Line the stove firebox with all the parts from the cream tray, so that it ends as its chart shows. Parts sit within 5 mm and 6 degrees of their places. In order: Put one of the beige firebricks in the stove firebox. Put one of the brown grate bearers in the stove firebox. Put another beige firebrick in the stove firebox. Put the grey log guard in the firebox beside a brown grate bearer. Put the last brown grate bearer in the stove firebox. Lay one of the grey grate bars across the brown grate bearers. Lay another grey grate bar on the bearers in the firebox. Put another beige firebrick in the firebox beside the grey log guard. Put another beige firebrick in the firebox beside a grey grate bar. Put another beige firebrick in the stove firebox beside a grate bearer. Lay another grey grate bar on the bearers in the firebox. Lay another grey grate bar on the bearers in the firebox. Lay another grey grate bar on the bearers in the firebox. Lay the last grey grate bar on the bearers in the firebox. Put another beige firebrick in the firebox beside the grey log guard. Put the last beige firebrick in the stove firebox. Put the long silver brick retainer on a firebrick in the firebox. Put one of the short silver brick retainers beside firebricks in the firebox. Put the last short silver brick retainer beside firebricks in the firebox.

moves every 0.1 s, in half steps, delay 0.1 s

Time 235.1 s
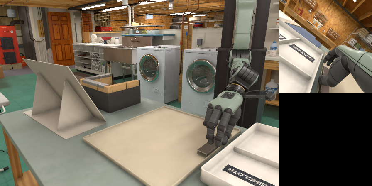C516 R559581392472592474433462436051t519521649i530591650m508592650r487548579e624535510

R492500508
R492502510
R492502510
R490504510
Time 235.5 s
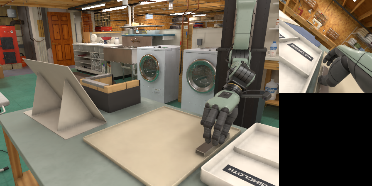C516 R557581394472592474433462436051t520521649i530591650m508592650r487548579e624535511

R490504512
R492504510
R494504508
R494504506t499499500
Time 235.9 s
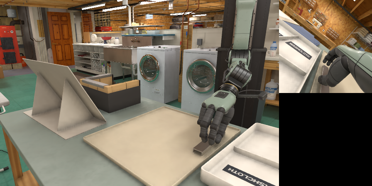C516 R555581396472592474433462436051t520521649i530591650m508592650r487548579e625535512

R494502506
hold
Rt499499500
R500496498
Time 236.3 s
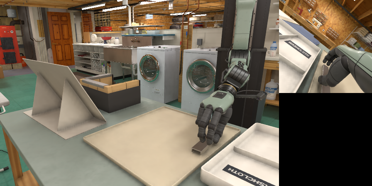C516 R554582397472593474433462436051t520521649i530591650m508592650r487548579e625535512

R502490496
R502480496
R502470498
R500464500
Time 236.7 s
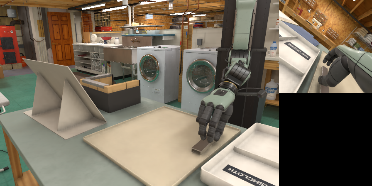C516 R554579397472592474433462436052t519520649i530591650m508592650r487548579e625535512

R500464500
R500478500
hold
hold
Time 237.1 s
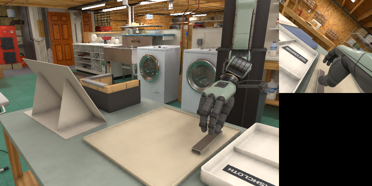C516 R555573397472592474433462436052t519520649i530591650m508592650r487548579e625535512

R500484500502506498500t500502500i500497500m500498500
R500472502502514496500i500499500m500499500
R500480504504528494500t501509499i500495499m500496499r500500499
R502492506508542490500t500501500i500498500m500498500r500500501
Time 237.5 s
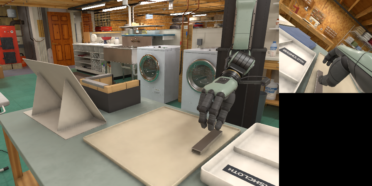C516 R554569397472593477427464442049t519522649i530590650m508591650r487548579e624535511

R500500508508554488500t500503500i500498500m500498500r500500501
R500506510508564486500t500509498i500494499m500495499r500501498
R500508510506568484500t499500500i501500500m500499500r500501500
R498508512504568482500t500498500i500501500r500500501
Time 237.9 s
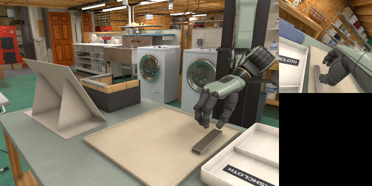C516 R555570400476597493406475477036t520530648i531584649m508586649r487549579e622533500

R498510514502568482500r500499501
R498512514500568482500
R498514514498568482500
R498516514498566482500
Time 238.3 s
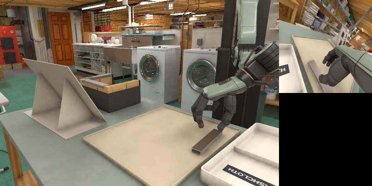C516 R555573404488599502405488528043t519525648i531587650m508587650r487548580e618528483

R498520514496558484500
R498522512496548488500
R498528510496532492500
R500532506498516496500
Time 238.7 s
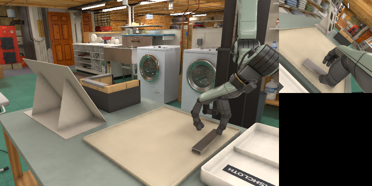C516 R555577407499600501423499564043t519525648i530587650m508587650r487548579e612522472

R500520504500506498500
R500506500
R500500500500500500500
hold
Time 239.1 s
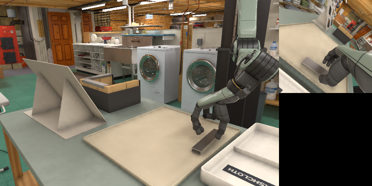C516 R555581407500600500426500567043t519525648i530587650m508587650r487548579e610521470

R500502500
R500514502
R498524502
R498528502500498500500
R498526500
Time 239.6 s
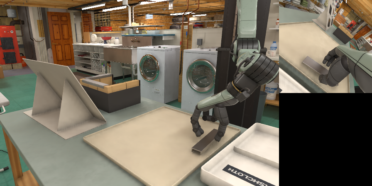C516 R555584407500600501426500567043t519525648i530587650m508587650r487548579e610521470

R500516500
hold
hold
R502502500t500503500i500497500m500497500
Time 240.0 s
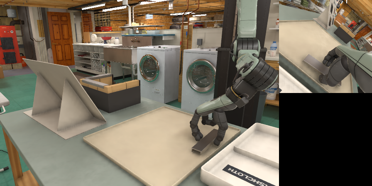C516 R554587407500600501425500567043t519525648i530587650m508587650r487548579e610521470

Rt500505500i500496500m500495500
R502502502
R502502502t500504500i500495500m500495500
Rt500504500i500496500m500495500
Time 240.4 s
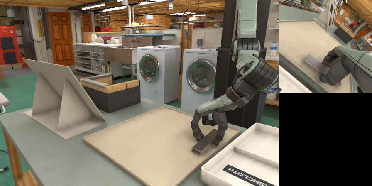C516 R555587408500600500425500567035t520529648i530583650m508583650r487548579e610521470

Ri500496500m500495500
Rt500499500i500495500m500495500
Ri500495500m500500499
Rt500507499i500498500m500497499
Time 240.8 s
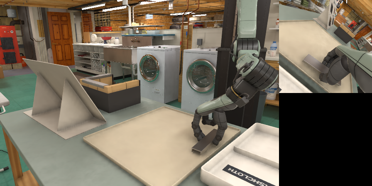C516 R555587408500600500425500567031t520529649i531579650m508579650r487548579e610521470

Rt501521495i499494498m500492497r500501497
Rt503532490i498488496m499486495r500500496
Rt503533489i498486495m499485494
R500500500i498484495m499483493r500500497
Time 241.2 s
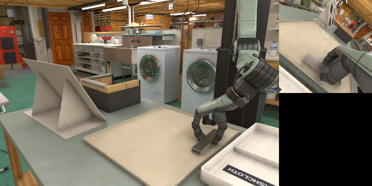C516 R555587408500600500425500567027t520532648i530579650m508578650r487548576e610521470

R500498500r500500497
R500490500r500500497
R500480500i498485495r500501497
R502466500r500501497
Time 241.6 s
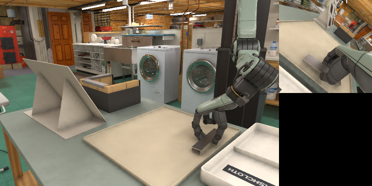C516 R555586408500600500425500567027t520532648i530578650m508578650r487548573e610521471

R502460502
R500472500r500501497
hold
hold
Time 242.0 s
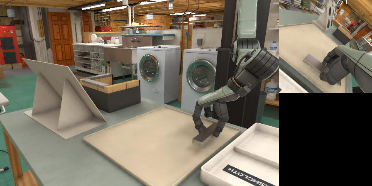C516 R555580408500600500425500567027t520532648i530578650m508578650r487550569e611521471

Rr500502499
R500496502
R492480514
R478462528498502500500
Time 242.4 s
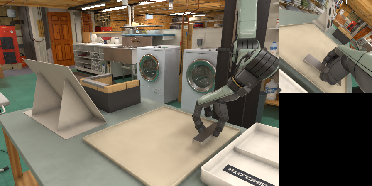C516 R555579408500600501425500567027t520532648i530578650m508578650r487552568e611521471

R457456551
R441460575496500498500
R430464591496502498500
R426464597496502498500
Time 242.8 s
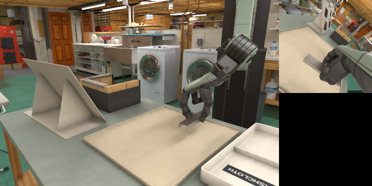C516 R544570421501600498426503567027t520532648i530578650m508578649r487552568e609525479

R424466599496502498500
R424466601496502498500
R424468601
R424468601498502500500
